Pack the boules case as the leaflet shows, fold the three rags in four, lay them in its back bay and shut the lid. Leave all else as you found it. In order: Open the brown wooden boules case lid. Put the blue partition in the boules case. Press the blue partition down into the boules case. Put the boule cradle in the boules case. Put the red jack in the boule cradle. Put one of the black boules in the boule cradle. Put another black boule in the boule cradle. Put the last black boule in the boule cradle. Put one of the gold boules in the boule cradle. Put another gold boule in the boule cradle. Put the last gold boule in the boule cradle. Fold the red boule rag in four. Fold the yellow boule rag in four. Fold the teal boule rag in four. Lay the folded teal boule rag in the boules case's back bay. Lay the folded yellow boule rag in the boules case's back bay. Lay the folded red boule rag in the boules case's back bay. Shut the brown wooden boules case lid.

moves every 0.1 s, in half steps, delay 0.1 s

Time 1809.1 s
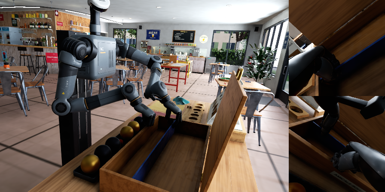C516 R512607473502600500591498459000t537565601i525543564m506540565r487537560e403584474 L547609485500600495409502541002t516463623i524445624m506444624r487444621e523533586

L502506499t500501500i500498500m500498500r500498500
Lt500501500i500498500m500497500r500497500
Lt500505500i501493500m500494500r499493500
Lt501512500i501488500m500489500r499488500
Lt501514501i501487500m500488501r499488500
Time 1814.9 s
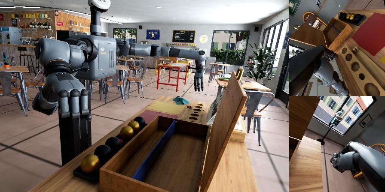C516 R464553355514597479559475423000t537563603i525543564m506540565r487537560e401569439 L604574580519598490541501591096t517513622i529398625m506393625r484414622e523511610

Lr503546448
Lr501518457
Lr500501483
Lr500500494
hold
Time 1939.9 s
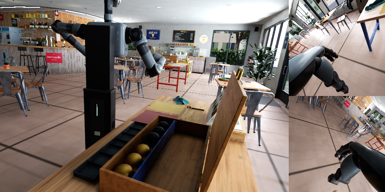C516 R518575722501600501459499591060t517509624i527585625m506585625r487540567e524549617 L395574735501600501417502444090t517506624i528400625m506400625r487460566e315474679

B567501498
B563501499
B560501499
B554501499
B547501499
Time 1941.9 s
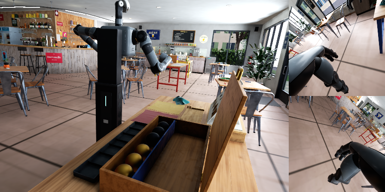C516 R544575754501600501476499597060t517509624i527585625m506585625r487540567e531549650 L425574788501600501408502460090t517506624i528400625m506400625r487460566e337474748

B500500442
B500500437
B500501433
B501501429
L502498499 B501501425
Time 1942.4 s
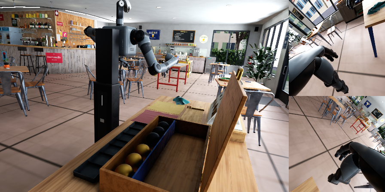C516 R562575726501600501500499600060t517509624i527585625m506585625r487540567e524549628 L454574788502600501402502482090t517506624i528400625m506400625r487460566e359474770

B500501422
B500501418
L499500498 B501501417
B501501416
R499500498 B501501414
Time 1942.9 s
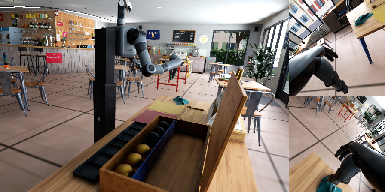C516 R574575687501600501530499596060t517509624i527585625m506585625r487540567e509549605 L490574778502600500401502512090t517506624i528400625m506400625r487460566e393474789

B501501412
B501501412
B501501413
B501501414
B501501414
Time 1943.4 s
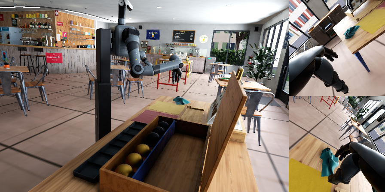C516 R574575643501600500559499581060t517509624i527585625m506585625r487540567e485549585 L523574756502600500410502544090t517506624i528400625m506400625r487460566e435474797

B501501416
B501501417
B501501420
B501501422
B501501426
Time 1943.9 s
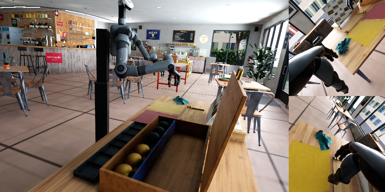C516 R560575604501600500580499560060t517509624i527585625m506585625r487540567e459549575 L546574727501600499427502568090t517506624i528400625m506400625r487460566e474474792

R500498500 B501501430
B501501434
B501501438
B501501443
R501500502 B501501448
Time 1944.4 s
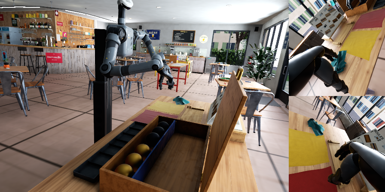C516 R542575576501600499592499539060t517509624i527585625m506585625r487540567e437549573 L557574699501600499446502584090t517506624i528400625m506400625r487460566e503474780

L499500503 B501502453
B501502459
B501502465
B501502471
B501502477
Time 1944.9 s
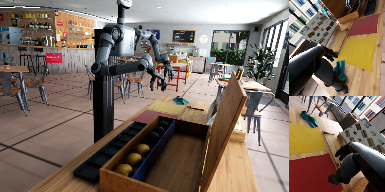C516 R528575562501600499597499525060t517509624i527585625m506585625r487540567e423549574 L561574682501600499458502591090t517506624i528400625m506400625r487460566e519474770

R501500502 B501502483
R503500501 L501500502 B501502489
B501502495
hold
hold
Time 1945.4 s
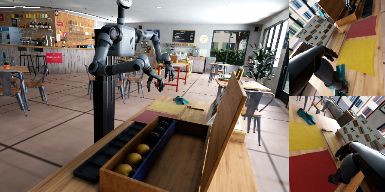C516 R524575559501600499598499521060t517509624i527585625m506585625r487540567e420549575 L561574677501600499462502592090t517506624i528400625m506400625r487460566e523474767

hold
B500500500
R503498501
R508496504501498496500
R515490507503494490500
R523484511503492484500e502500499
R531478514503490478500e502498495
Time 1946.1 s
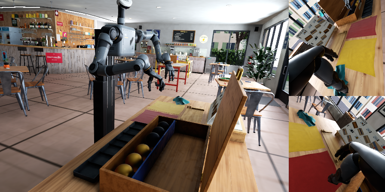C516 R527573560506600501597494524060t517509624i527585625m506585625r487540567e421549575 L561574677501600499462502592090t517506624i528400625m506400625r487460566e523474767

R538470516505488473500e505500496
R545462518507488468500e510500498
R550454516508488463500e510500498
R553448513507490459500e513502500
R556438507507494455500e513502500
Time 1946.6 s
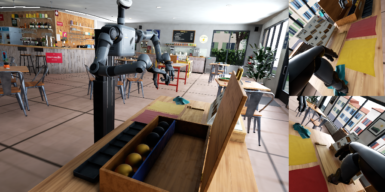C516 R539563565534594507588466533060t517509624i527585625m506585625r487540567e424549574 L561574677501600499462502592090t517506624i528400625m506400625r487460566e523474767

R558432500508500450500e513502500
R557428488509506450500e515502499
R556428471509512450500e516502498
R552430456510520452500e519502500
R548438438512530457500e519502500
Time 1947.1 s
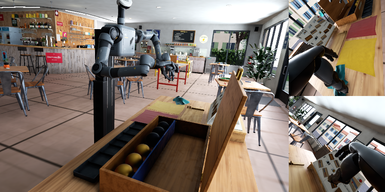C516 R555543561571570511566429526060t517509624i527585625m506585625r487540567e428549573 L561574677501600499462502592090t517506624i528400625m506400625r487460566e523474767

R544450420512538464500e520502501
R536472406514544474500e522502501
R528498396515548484500e522502501
R521528388518552496500e522502501
R516560390519552510500
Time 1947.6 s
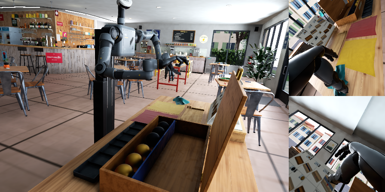C516 R566535537586550488550413494060t517509624i527585625m506585625r487540567e433549572 L561574677501600499462502592090t517506624i528400625m506400625r487460566e523474767

R506592400522550526500e524500502
R495618415522544539500e523498498
R486638437522534549500e522498496
R479636461520524555500e523494492
R475622479517510558500e524488483
